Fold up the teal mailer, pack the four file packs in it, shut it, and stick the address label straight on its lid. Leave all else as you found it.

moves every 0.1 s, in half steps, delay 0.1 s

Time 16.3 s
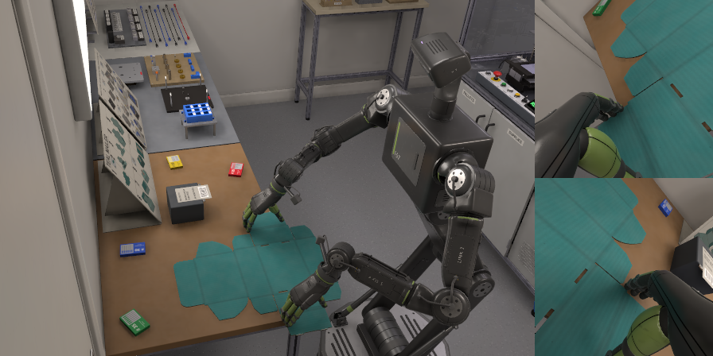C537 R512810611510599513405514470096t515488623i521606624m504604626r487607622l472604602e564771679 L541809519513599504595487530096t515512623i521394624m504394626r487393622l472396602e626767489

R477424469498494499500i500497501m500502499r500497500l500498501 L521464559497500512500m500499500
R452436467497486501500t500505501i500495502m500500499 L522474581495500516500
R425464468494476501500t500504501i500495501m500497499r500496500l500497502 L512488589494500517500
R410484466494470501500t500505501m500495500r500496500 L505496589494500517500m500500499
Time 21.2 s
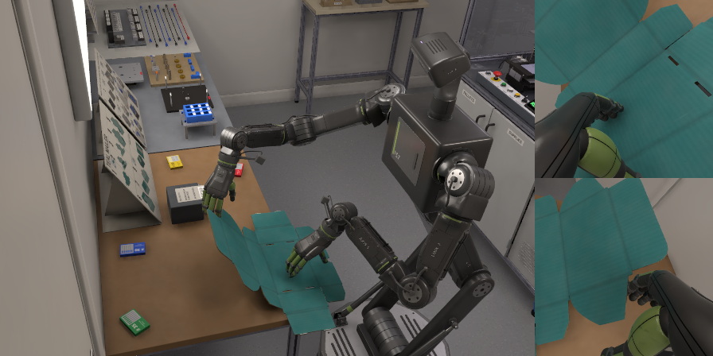C537 R484779597504599510460511409079t515500624i522593625m504594625r488595622l472595607e542750665 L545811565506600502596493528096t515512623i521394624m504396626r487393622l472396602e615781515

R575466524487468501500t500495500i501507500m500505500r500505500l500504498 Lm502493500
R579474525488468500500t500496500i500507500r500504500l500503499
R580484523493468500500t500496500i501507499m500505500r500505500l500504498 Lm502492500
R577496517496470500500i500504499r500503500l500502499
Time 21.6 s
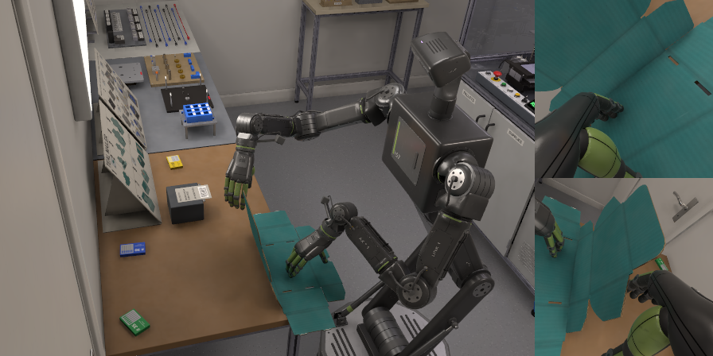C537 R500772602500600501484501401093t515493624i522603625m504600625r488600622l472600604e548754677 L545811565506600502596493528096t515512623i521394624m504395626r487393622l472396602e615781515

R575506513498472499500t500498500i500503499r500503500l500501499 Lm502492499
R569514511501476498500l500502499
R554516509501482498500t500501500i500497501r500499500l500502499
R506502499501500498500m500499500 L501510498m501493499
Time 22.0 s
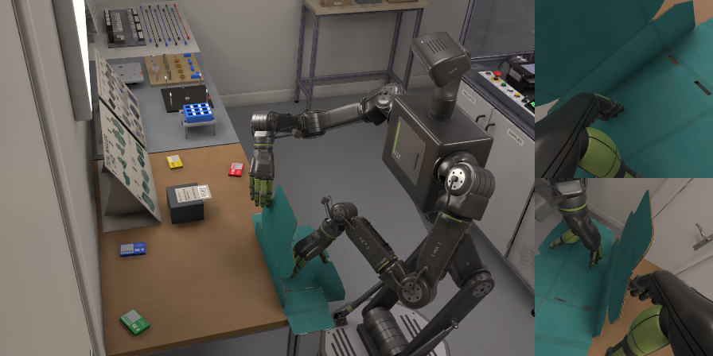C537 R515774606499600500503500400096t515491624i521606624m504603625r488604622l472600605e553757683 L545811565506600502596493528096t515512623i521394624m505393626r487393622l472396602e615781515

R452484486501518498500t500504500i500493501m500496500r500496500l500498501
R420484480501528498500t500509502i500493502m500497500r500496500
R412494481503532499500t500521502i500488502m500494500r500494500l500496502 Lm500498500
R411506483504534500500t501534500i500482502m500490500 Lm500498500
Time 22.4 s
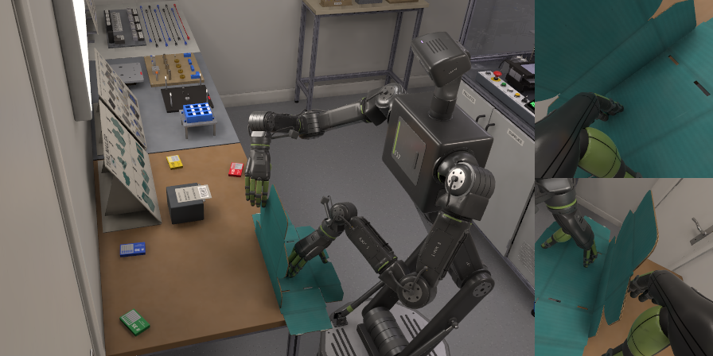C537 R504772603501600501489501401086t515498625i521599626m504600625r488599622l472599605e548754676 L545811565507600502596493528096t515512623i521394624m505390625r487393622l472396602e614781515

R413518484506536502500t502535497i500481501m500490500r500496500l500496502 Lm499499500
R413530487507536500500t502531493i500482499m500489500r500496500 Lm499499500
R417536496507532500500t502520493i500486498m500489499r500497500l500497501 Lm499500500
R429534528504524500500t500502498i500495498m500494499r500498500 Lm500501501
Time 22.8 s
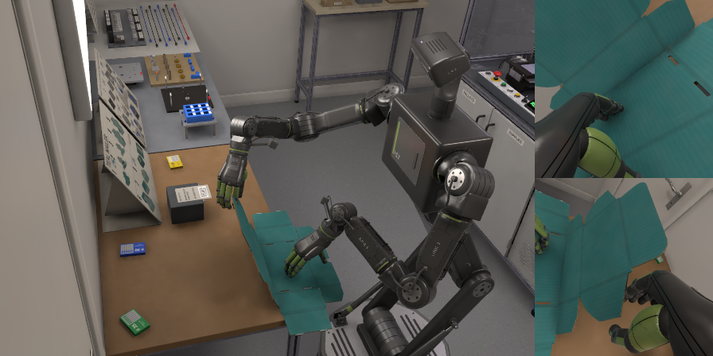C537 R485778600503600505464506407029t517538622i521576627m504587625r488594622l472595607e543751666 L545811565507600502596493527096t515512623i521394624m504390625r487393622l472396602e614781515

R448528562501520503500t499484503i500502499m500494500r500491500l500491502
R501518572494518506500t498464505i500516500m500506501r500496500l500497501 Lm499502501
R557510563487514509500t498478503i500506500m500497501r500489500l500491502
R586504555485512512500t499480501i500510500m500506500r500501500l501499501 Lm499502501
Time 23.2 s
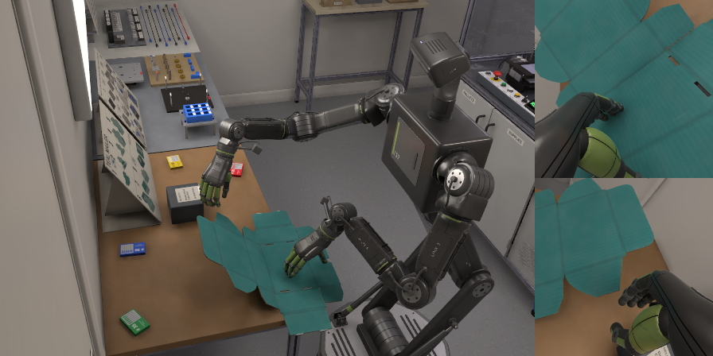C537 R480783612502600503451503413048t516519625i521581626m504584625r488587622l472589609e549755678 L545811565507600502596493527096t515512623i521394624m504391625r487393622l472396602e615781515

R593502548485514512500t499493500i500503500m500501500r500499500l500499500
R597500541485514509500m500504500r500503500l500503499 Lm499504501
R593498536486510507500t500498500
R560496522491506503500l500502500 Lm500505502
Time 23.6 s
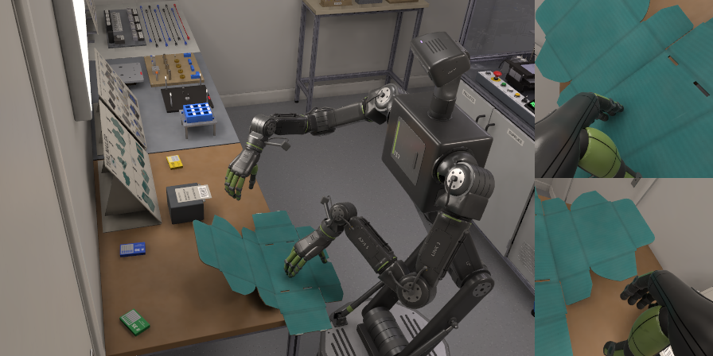C537 R500784622493599491443489419063t515508625i521586626m504586625r488586622l472588609e569760700 L545811565507600502596493527096t515512623i521394624m504391625r487393622l472396602e615781515

R521498504 Lm500505502
Lm500506502
Lm500507502
hold
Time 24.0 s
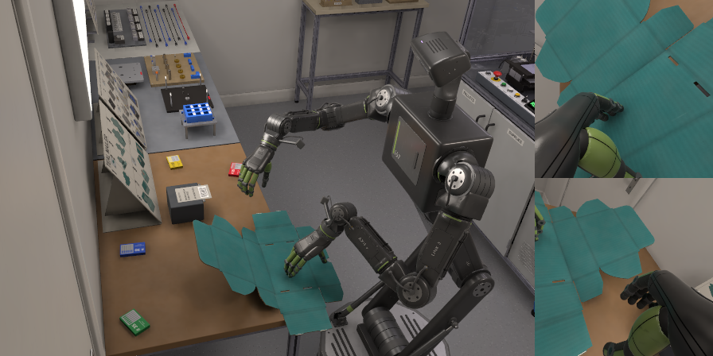C537 R505784624492599489442486420064t515507625i521586626m504586625r488587622l472589609e571760702 L545811565506600502596493527096t515512623i521394624m504392625r487393622l472396602e614781515

Lm499506501
R524502489498502503500t500502500m500499500r500499500l500499500 L505508496499508497500t500497501i500502501m499504501r500502500l500501501
R558512469491508511500t500508500i500496500m500497500 L501502491496520500500t500491502i500504501
R583518456487514516500t500503500i500499500m500499500r500498500l500498500 L499498490493530500500t500483504i500509503m500506501r500503500l500502501
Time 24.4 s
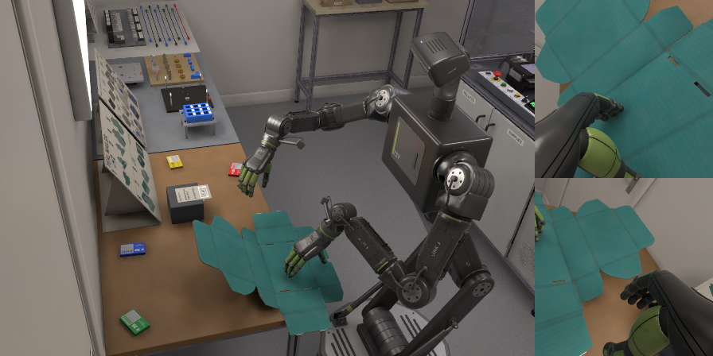C537 R508785622490599487441484421063t515508625i521586626m504586625r488586622l472588609e576762703 L544811565506600500597494523096t515511623i521395625m503394625r487394622l472396603e615780513

R587520454486514515500t501513499i500493500m500496500 L497494491494534501500t499500500i500501500m501503500
R586522455486514515500t500498500i501500500m500499500r500498500 L495490490493534503500t500504499i500499500m501503499r500503500l500502501
R586522455486514515500l500499500 L491488487492534505500i500498499
R587520454486514515500t499495500i500501500m500499500r500498500l500498500 L490488489492534505500t501500500i500501500m500499500r500503500l500502501
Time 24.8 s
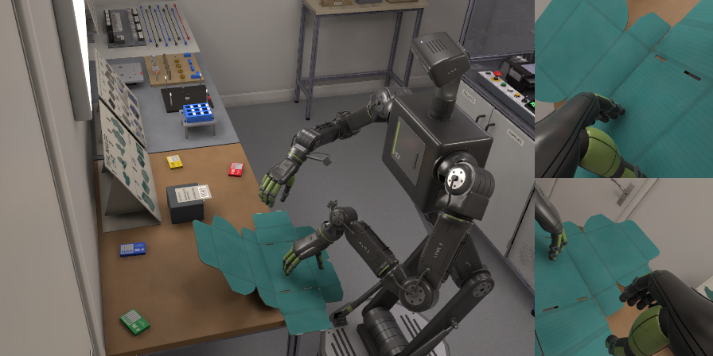C537 R526789612477595478435468431052t515515625i521581626m504583626r488584622l472587609e594773701 L543810562504600493600496498093t515507625i521398625m504399625r488397622l472398604e614776506

R590520453486514517500 L492486490492532505500t500490502i500506501m500502500
R591522454486514517500t500503500r500498500l500498500 L493486488494532506500t500496501i500502500r500503500l500502501
R588522452487514516500t501510499i500495499m500497499 L493488488494534506500t500486502i500506502m500506500
R585522453487514516500t500503500i500499500m500499500r500498500l500498500 L493488488492534505500t500501500i500501500m500501500r500503500l500502501
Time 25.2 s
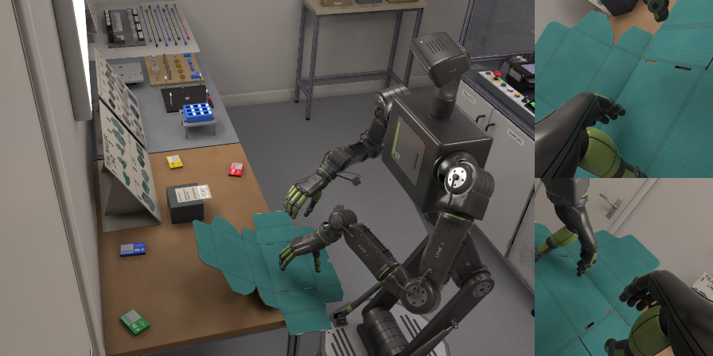C537 R545794602463588471433453443054t515513625i521582626m504582626r488582622l472584609e625783688 L540807560497599487596499473085t515501626i521402626m504400625r488401622l472400605e613771500

R586524455487514516500t501510499i500494500m500496500 L493488488492532505500t500485501i500509501m500504500
R567518467490510512500t500496500i500501500m500499500e626468441 L495490492495524504500t500506498i500498498m500501500l500499500
R531508485e537484491 L498494496499512502500t500506498i500493498l500501501
Re472504529 Ll501500500
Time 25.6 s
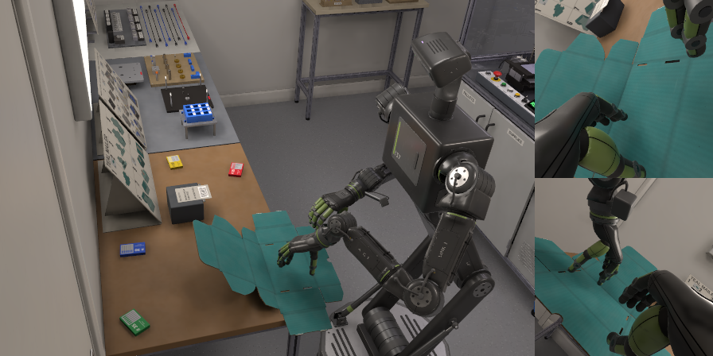C537 R561798593452581467433442453045t516519624i521578625m504579625r488581622l472582609e650779677 L539805558491598484588500453074t515495626i521410628m504404625r488403622l472401605e612767496

R498502503i500501500e448510543 Ll501502501
Re443508544 Li500495498
Re438506541 Li500494498
R505510496498502503500i500499500r500499500e462502526 L500496500497506501500t500488501i500498499m500504500r500502500l500501501
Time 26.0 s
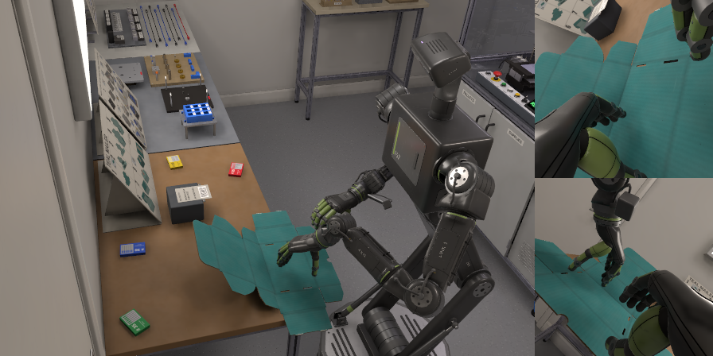C537 R561798593452581467434442453050t515514624i521580625m504579625r488581622l472582609e638780686 L539805558491598484588500453083t515503625i521405627m504404625r488403622l473403606e612767496

R515538484493506507500e534496477 L498492496496518502500t500499500i500496498m500501500
R516562472491506511500e576496437 L495488490492528505500i500500499r500502500l500502501
R491568470493502510500 L494486487492534505500t500490500i500499500m500504500r500502500
R469554478e495520456 L494486487492534505500t500499499i501498498m500503500r500503500l500502501
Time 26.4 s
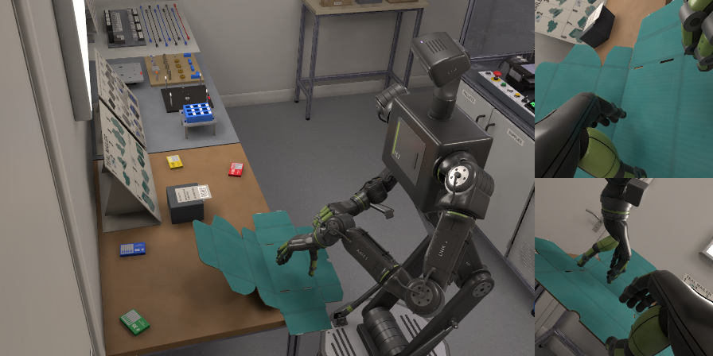C537 R562808589446577465436436458050t515514624i521579625m504580625r488580622l472582609e647781677 L538804556487597481580499439079t515500625i520407628m504405625r488405621l473404607e611763492

R475526491e481514485 L490488489492534505500i501500497l500502501
Re491504499 L489488491492534505500t500504499i500503498m500502500r500503500l500503501
L491488492492532505500t500493500i500497500m500503500
L494488491492534505500t500498500i500498500m500502500r500503500
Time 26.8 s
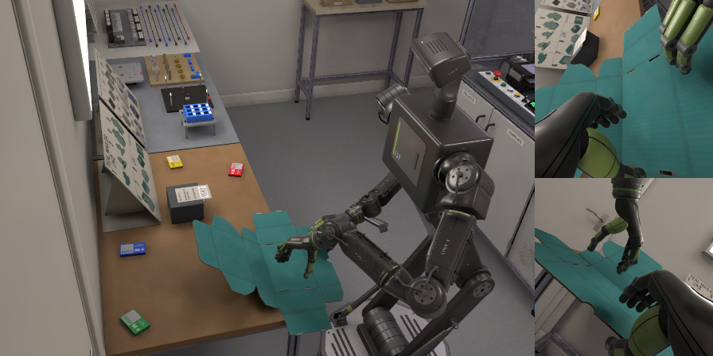C537 R558813586445576465437435458050t515514624i521579625m504580625r488580622l472582609e644782675 L535801554478596480561498421073t515497624i521408625m504409625r488408621l473407608e610757488

L495490490492534505500t500494500i500504500m500501500l500501501
L491492487492534505500t500501500i500499499m500502500r500502500l500503501
L490498489493534503500i500503500r500503500l500503501
L488516492493530503500t500501500i500503500m500503500e489484495
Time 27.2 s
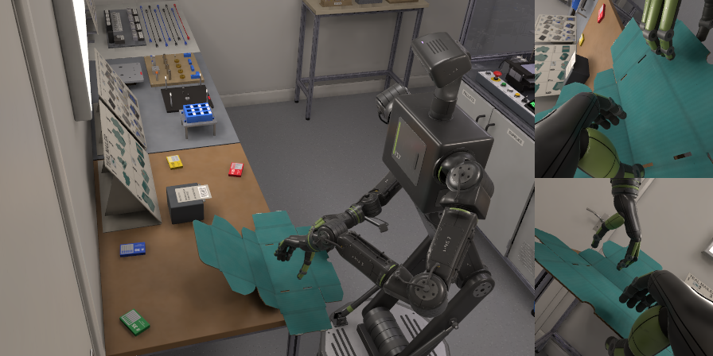C537 R558813586445576465437435458050t515514624i521579625m504580625r488580622l472582609e644782675 L533799551470593482539494408068t515492624i521408626m504411625r488411621l473411609e608752485

L484548499495520504500i500504500
L485564505498512503500i500503500
L494548506t500496500i500501500m500501500
R496498500 L499526502t500490500i500503500m500503500
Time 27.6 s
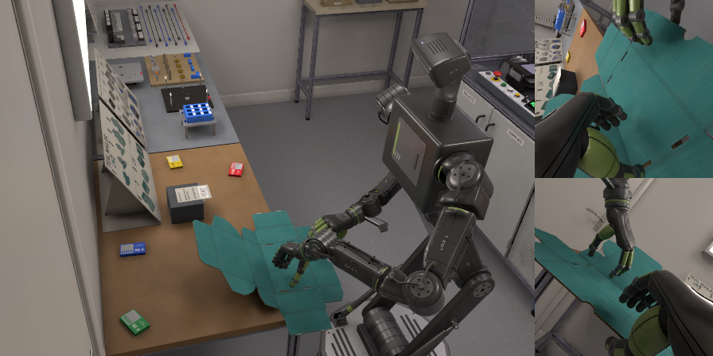C537 R558813587445576465436435458050t515514624i521579625m504580625r488580622l472582609e644783675 L530810551465592483526492404065t515493624i521412626m504414625r488413621l473413610e607754487

R488496497499500502500 L502520501t500501500i500502500m499500500
R481486497 L504524498t500503500m500499500
R482464498499500497500
R482448498503500495500
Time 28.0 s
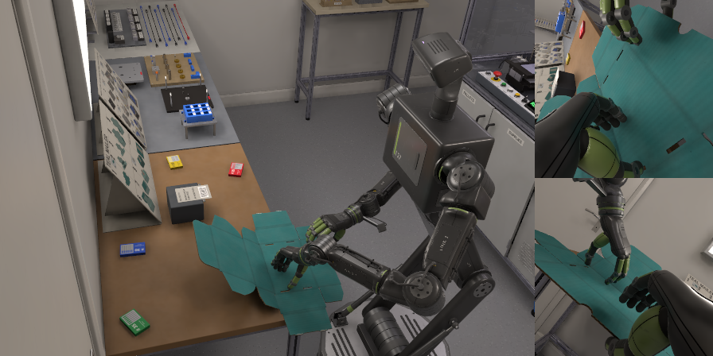C537 R556811586445576464437434459052t516512624i521579625m504580625r488580622l472582609e639784677 L530811552464592486526495403062t515491625i519415625m504414625r488413621l473413610e608755487

R473446494507500490500t499503500
R462448489510500485500i500499500r500494500l500494500 Li503499500
R451456487511500483500t500515499i500494500m500497500
R447468487511500483500t501526497i500489499m500495499 L503520495495500490500
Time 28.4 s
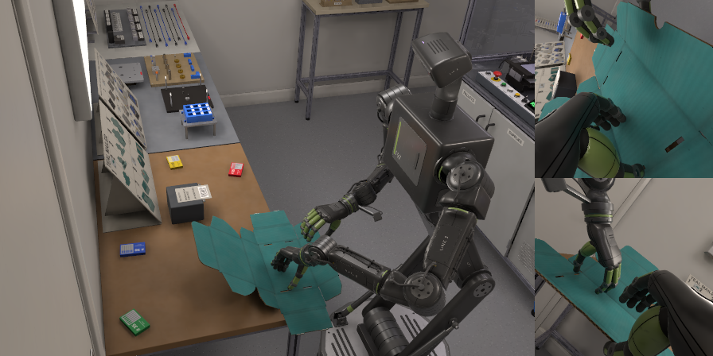C537 R550800585452582469431442456056t515508624i521579625m504580625r488577622l472579610e621789678 L529811552463592486526495403063t515492625i518414625m504414625r488413621l473413610e608755487

R443482485512500482500t503540491i500483497m500491498e400512471 L502520494496500476500i504499501
R443496485514500478500e403506466 L499520494501500465500
R443510485515500476500t503527491i500491497m500495499 L497520493502500461500i505500501
R448520488514500478500t501508498i499500500m500499500 L499520494500502467500i505500501
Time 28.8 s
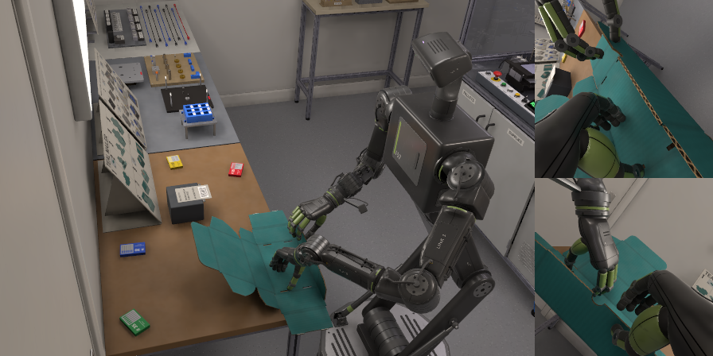C537 R539799582465591478424458450012t517539619i521562623m504571623r488574622l472576609e601790670 L529811551478597490525495403064t515492625i518413625m504414625r488413621l473413610e601753490

R455528492513500480500t499496502i500504501m500502501 L505520496496502481500i505500501
R461534494512500482500t499489504i500506502m500504501 L509520497494500491500i506501502
R471538498511500483500t498496502i500495500m500493500r500494500l500494500
R477546502510502485500t498492504i500497501m500493501r500488500l500488500
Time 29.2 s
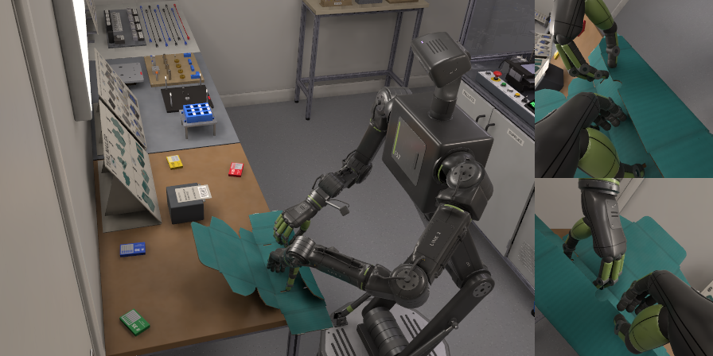C537 R531804580479597486419474447014t518541618i521566624m504573624r488574622l472576609e591789664 L528811551488599492525495403064t515492625i520413626m504414625r488413621l473413610e599752492

R481554504508502488500t497489505i500498501m500495501
R502494501498500503500 L496500500500500500500i505502500
R502494501i500501500
Rt498496503i500498500m500498500 Li501502499
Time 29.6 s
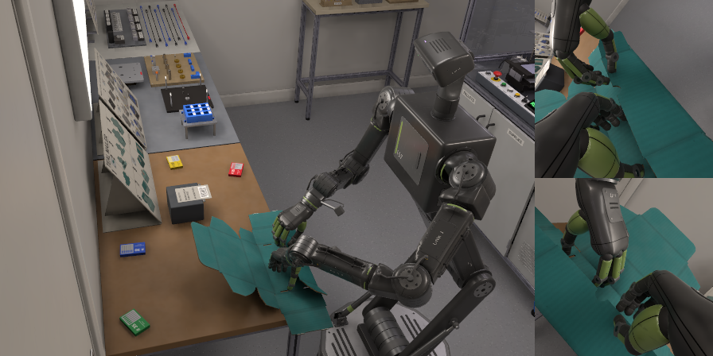C537 R531803580481597487419477446016t517534622i521564625m504566625r488563622l472565610e591789664 L528811551487599493526496403064t515492625i525414626m504414625r488413621l473413610e600753491

Rt499502500i500497499 Li498500499
Rt499504499i500497499m500497499 Li497500500
R502504504t500505499i500496499m500497499r500498500l500498500 L503500502i497500500
R495520504501500498500t500506499i500495499r500497500l500496500 L504506500497502498500
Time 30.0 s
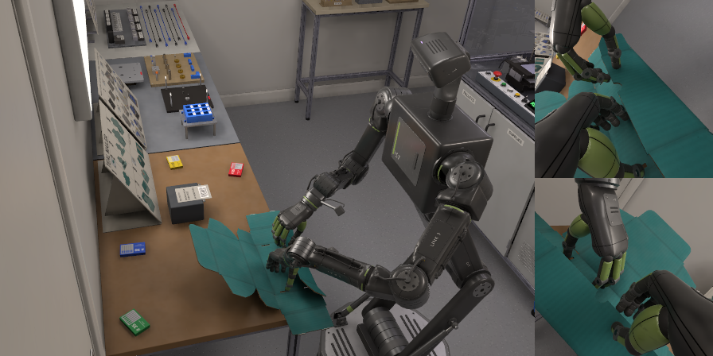C537 R530804580481597487419477446014t516534622i521562624m505564624r488562622l472565609e591789664 L527811551487599492525496403063t515492625i524414626m504414625r488413621l473413610e600753492

R486546507506502494500t500506499m500498500 L507518500492502495500i498500500
R483556508508502491500t500506499m500498500r500498500 L508522498490502493500i498500500
R486556507t499504499
R487554506505502496500t499504500i500492498 L502524497
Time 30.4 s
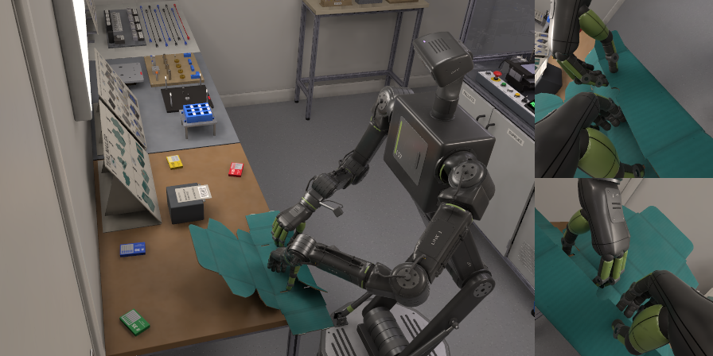C537 R529805580484598488418480446011t517537621i521565625m505562624r488559622l472561609e589789663 L529811551488599489524492403063t515492625i518414625m504414625r488413621l473412610e598752493

Rt499505500i500491498
R491540506503502499500t499504501 Li502499501
R493504500500500500500t499499502i500495499m500501500r500503500l500503500 L493504500500500500500i503499501
R492504497t498492504i500499500m500503501r500506500l500507500 L494504498
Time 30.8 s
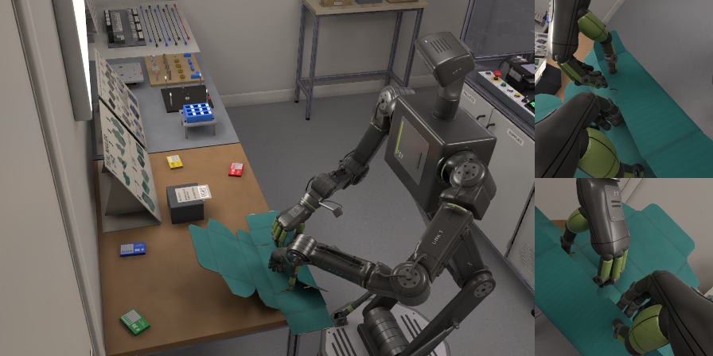C537 R530805580484598489418480447011t517537621i521565626m505562624r488559622l472561609e589789662 L529811551488599491524494403063t515492625i519415625m504414625r488413621l473412610e599753492

Rt498491503i500502500m499504501r500507500l500507500 Li503498500
R501512503500500500500t498492502 Li502498500
Rt498492502m500502500 L503504499497500498500
Rt498491502m500501500 L502506501497500498500
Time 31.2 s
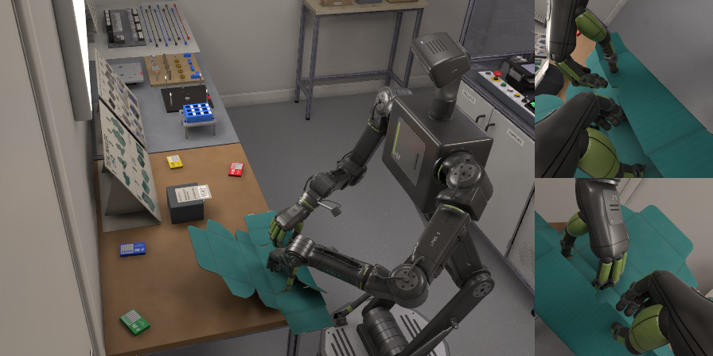C537 R528804579484598489418481446018t516533623i521566625m504565625r488566622l472568610e588789662 L527811551488599491524494403064t515492625i521414625m504414625r488413621l473412610e599752492

Rt498492502i500499500 L503510499494496501500i501499500
R501510506499500502500t498489501i500504500m500504500r500504500l500505500 L503514499492492505500
R507492507492494512500t499489501r500505500 L502520497491490506500i500498500
R515472507486486522500t499491500m500504500 L503524495490490508500
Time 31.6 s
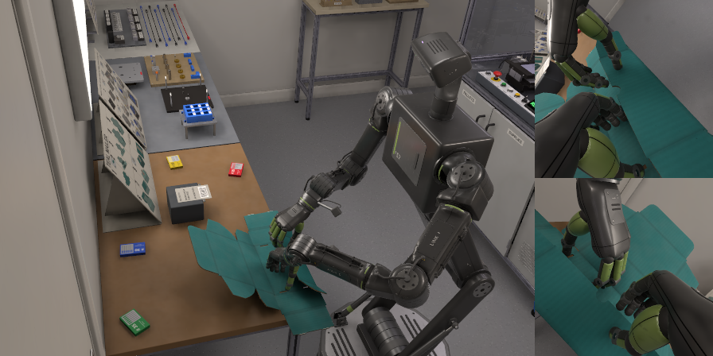C537 R529805580483598488419479446029t515523625i521567626m504568625r488568622l472570610e590789664 L527811551486598489528494404063t515492625i523415625m504414625r488413621l473412610e600753492

R525466509483488522500t499490499i500507500m500507500r500507500l500506500 L503526495487492513500
R531474511485496519500t499494499i500504500m500504500r500504500l500504500 L506528494485494519500i498496501
R534486510489500514500t499494499i500506500m500506500r500506500l500506500 L503528492487496513500
R536494511491500511500t500497499 L499528490491498503500i498494502
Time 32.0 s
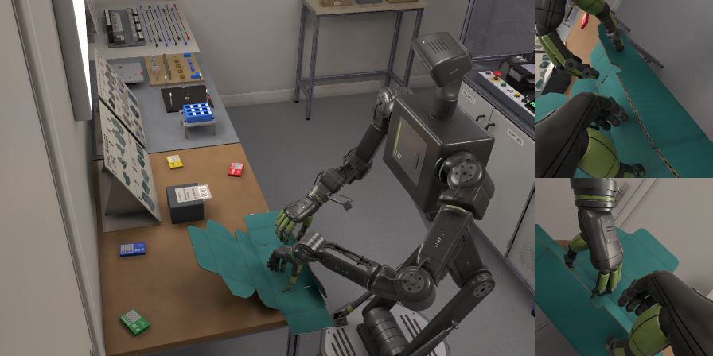C537 R535798581469592477427461444047t514512624i521574626m504574625r488575622l472576610e599789672 L528811552474595485532494405062t515492625i522417625m504414625r488413621l473412610e604754489

R533500512494500506500t500502500i500503500
R526506512t501505500 Li498493501
R515506507500500500500t501506501 Li499492500
Li499492500
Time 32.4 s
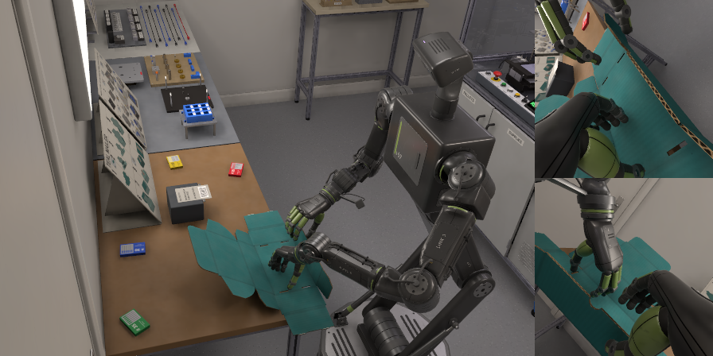C537 R542798584465590473428456445049t515513624i521577626m504577625r488578622l472580610e606789676 L528811552473595485532494405062t515492625i520416626m504414625r488413621l473412610e604754489

Rt500502500 Li500492500
Li500491500
hold
Li500491500
R494502501 Li500490500
R492504502 Li500490499
R490504501 Li501490499
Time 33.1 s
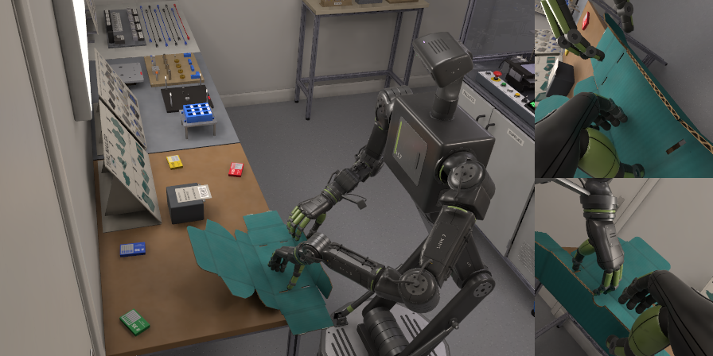C537 R542798584465590473429456445046t515516624i521577626m504577625r488578622l472580610e606789676 L528811552473595485532495405063t515492625i520415626m504414625r488413621l473412610e604754489

Li501490499
hold
hold
R495472533503500495500t500501500i500499500m500499500r500499500 Li500490500
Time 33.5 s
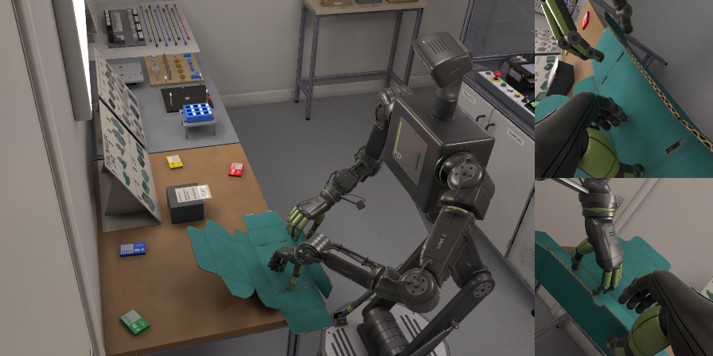C537 R542798584465590473429456445046t515516624i521577626m504577625r488578622l472580610e606789676 L528811551473595485532494405063t515492625i521414625m504414625r488413621l473412610e604754489

R488444563505500489500l500499500
R461448568502504482500t500505500i500497500m500498500e436470547
R433468559497508475500t500501500i500499500m500499500r500499500e427470536 Li501491501
R417486547491512470500
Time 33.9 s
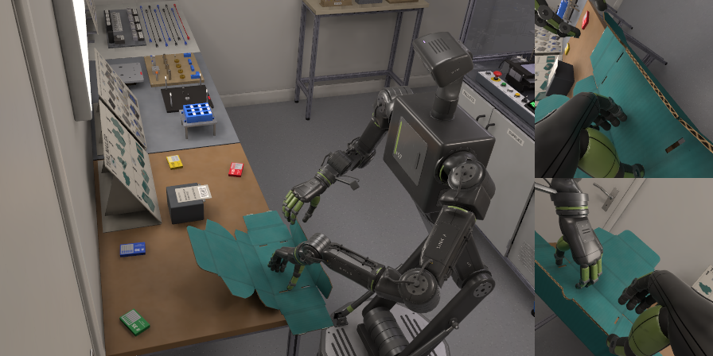C537 R535789597476594475422466447041t515519624i521575626m504576625r488577622l472579610e594783685 L528811551473595485532494405063t515492625i521414625m504414625r488413621l473412610e604754489

R411500535489514469500t500499500l500499500
R408508531489514469500 Li501489500
R407512533488514471500t500501500i500499500r500499500
R409512534488514471500m500499500
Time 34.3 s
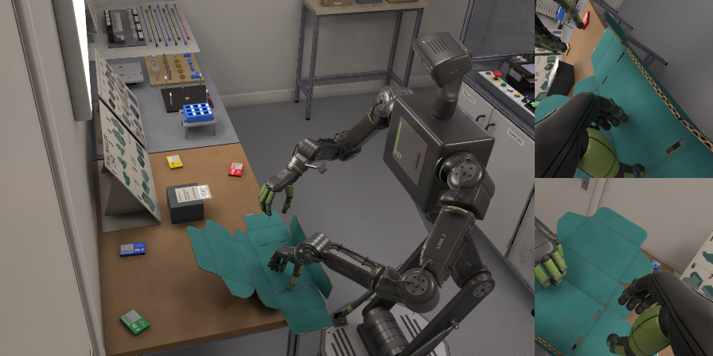C537 R516790604495595468411482458042t515518624i521575626m504576625r488576622l472578610e582779686 L528811551472595485532495405063t515492625i521415626m504414625r488413621l473412610e604754489

R409510534488514471500r500499500l500499500 Li500489500
R413510532487514472500 Li500488499
R414516526489512474500
R425536502492508483500
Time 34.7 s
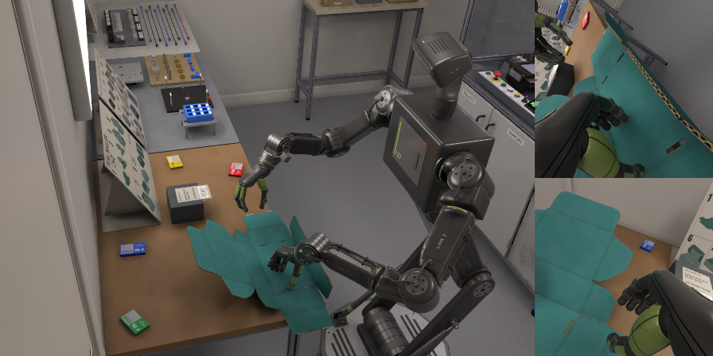C537 R498792611512590459405499468041t515519624i521575626m504575625r488575622l472577610e571775682 L528811551472595485532494405064t515492625i520413625m504414625r488413621l473412610e604754489

R435556475
R437564464
R434560462499500502500 Li502490500
R443550459491500499500 Li502491500
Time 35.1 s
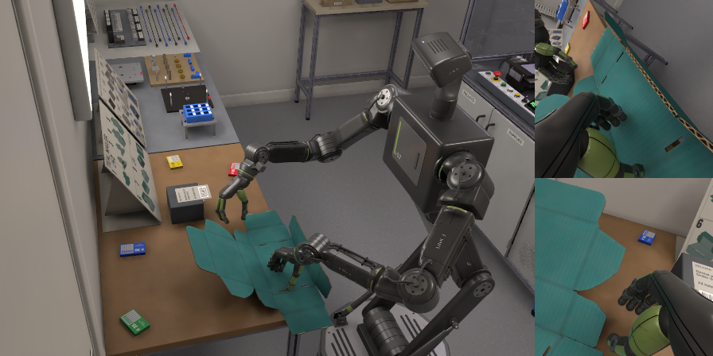C537 R484804604515589456405501469041t515519624i521574626m504575625r488575622l472577610e564774671 L528811551472595485532495405064t515492625i520412625m504414625r488413621l473412610e604754489

R460536455483502496500
R484520451475502494500 Li502492500
R512506455471500493500
R547492483474500493500
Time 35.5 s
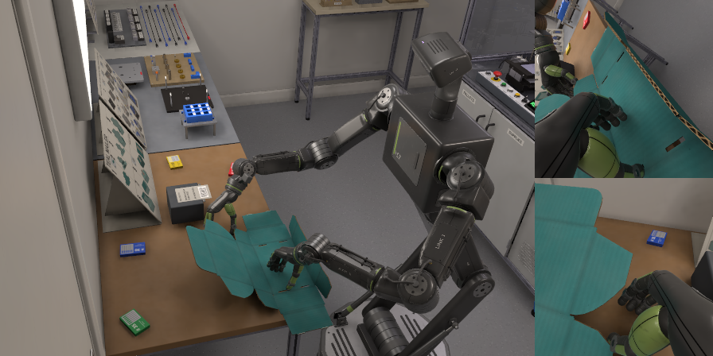C537 R479808594519579442405500470037t512522624i521574626m504575625r488575622l472577610e562774662 L528811551472595485532495405064t515492625i521413626m504414625r488413621l473412610e604754489

R579486506475500491500t503494501i500502500m500502500r500502500l501502500
R586492503475500491500t505487502 Li501491500
R576502485473498490500t504481502i500503500m500503500r500503500l500503500
R549502465470496490500t502479500i500506500m500506500r500506500l500506500
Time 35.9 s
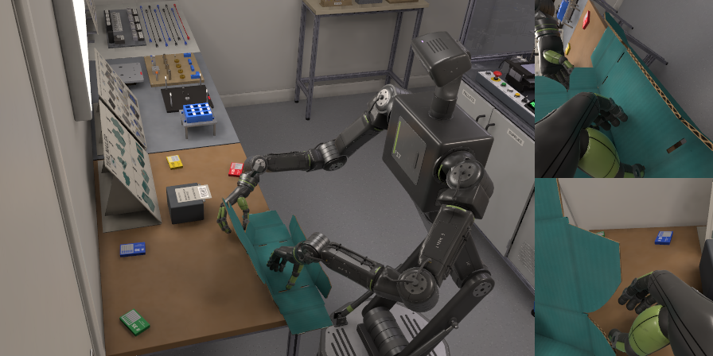C537 R494804594524565428405501469043t515518625i521576626m504577625r488577622l473579610e573781668 L528811552472595485532495405064t515492625i521414626m504414625r488413621l473412610e604754489

R520488458470494490500t502483499i500506500 Li502491499
R514492449469492489500t502487499m500504500
R515498448472492489500t500505500i500495500m500495500r500495500l500495500
R522506459480492487500t499513501i500489500m500490500r500490500l500490500 Li502493500
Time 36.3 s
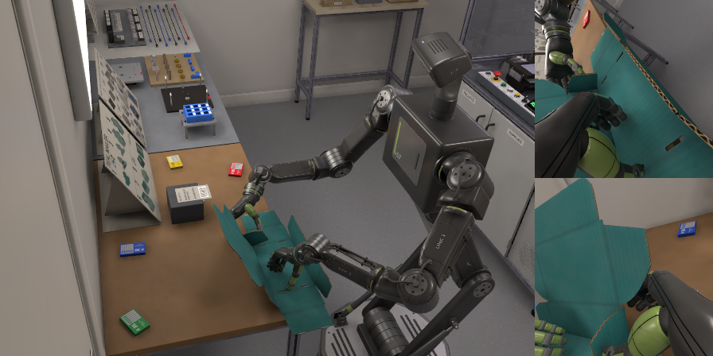C537 R499802584533544416407501464063t516503624i521581626m504581625r488582622l473583610e575783661 L527811551472595485532495405064t515492625i521413625m504414625r488413621l473412610e604754489

R529514478489494488500t499507501i500501500m500495500r500495500l500497500 Li502493500
R539518492493496500500t500499500m500495500r500494499l500497499
R541516503495498511500m500495500r500494500l500497499
R526510505496500509500l500497500 Li503494501
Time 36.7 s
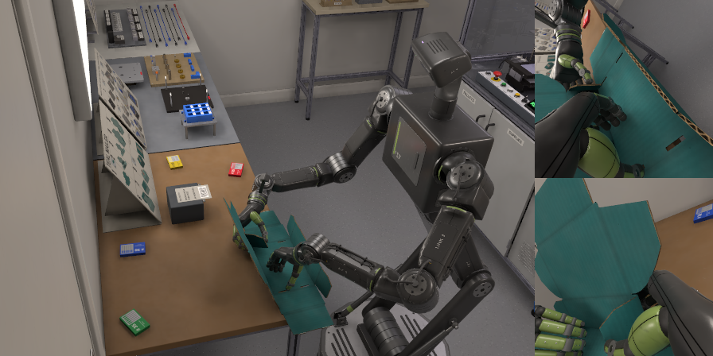C537 R506804581536537414408499461053t515509624i521582626m504573626r488572622l473576609e581786660 L527811551472595485532495406064t515492625i520412625m504414625r488413621l473412610e604754489

R509504501t500502500i500499500m500499500r500498500l500497500
Rt501520498i500491499m500495498r500502500
Rt503537493i499482497m500491497
Rt504545486i499477495m501485495r500501500
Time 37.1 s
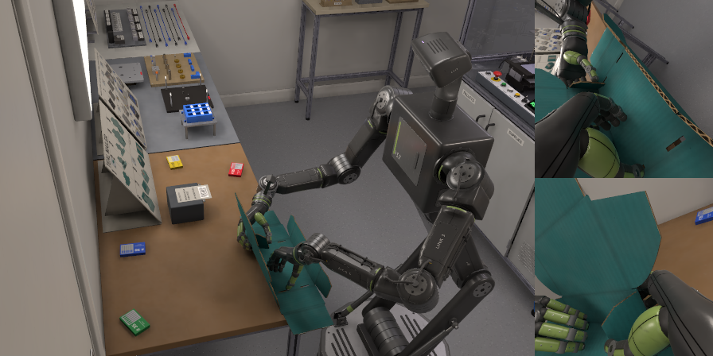C537 R507805581535537414408497461035t516524623i521576625m504572625r488571622l472573609e582787660 L527811551472595485532495406064t515492625i521413625m504414625r488413621l473412610e604754489

Rt503530490i499480495m501484494
Rt501520492i500478494m501479494r500492500l500492500 Li503495501
Rt500510497i500482495m500481494r500489500l500489500
Rt500512495i500481494m500480493r500489500l500489500
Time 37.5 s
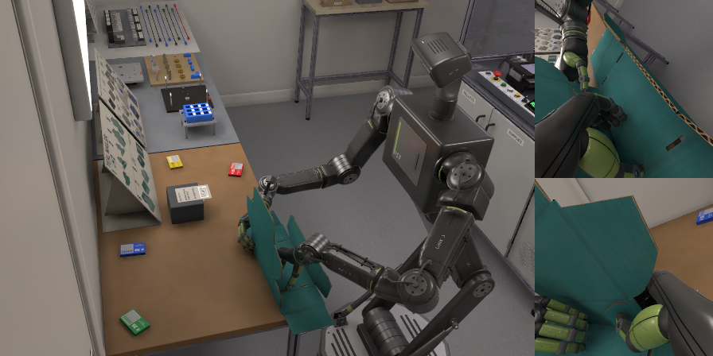C537 R507804581535537414408497462002t517545618i521563623m504562624r488565622l472567609e582787660 L527811551472595485532495406064t515492625i521413626m504414625r488413621l473412610e604754489

Rt501515493i499480493m501479492r500491500l500492500 Li503495500
Rt501518492i499479492m502477490r500495498l500494500
Rr500494497
Rm498477489r501493497
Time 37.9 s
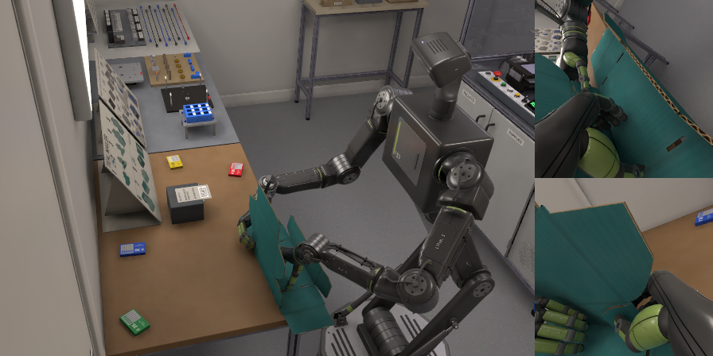C537 R506804581534537414408496462001t517543620i521559624m505559626r487560622l472559609e582787660 L527811551472595485532495405064t515492625i521414626m504414625r488413621l473412610e604754489

Rt499517493i499483493m500479489r501495498l501498500
Rt499512495i499485494m501486493r501497499 Li503495500
R508506503501500498500t499508497i499490496m501490495r500498499
R513506509502506497500t500503499i500497499m500497499r500499500l500500499
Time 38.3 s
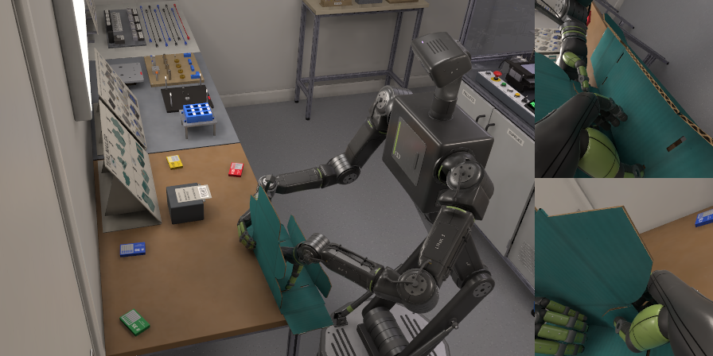C537 R506804581534537413408496462002t516541620i521559624m504559626r488559622l472558610e582787660 L527811551472595485532495406064t515492625i521413625m504414625r488413621l473412610e604754489

R524506515503512495500t500500499i500501500m499501500r500501500l500501500 Li503495500
R529506518503504502500t500498500i500503500m499502500r500502500l500502500 Li502495500l500501500
R530506517505494510500t500499500i500500499m499499499r500499499l500499500 Ll499501500
R524508511507492514500t500498500i500500499m500499499r500500499l500501499 Li501496500l498501500
